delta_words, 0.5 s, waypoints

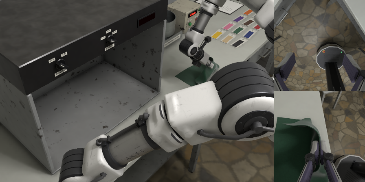R 381 860 1192, 64 69 34, 64 -22 -74, 2. L -99 680 303, 0 100 0, -5 0 100, 96. Camera 1800, 1 66 75, 100 -1 0

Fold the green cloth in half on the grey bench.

R left 36 down 20 away 47 tipnear 16 cw 3 tipright 3 close 2 L right 0 tipaway 0
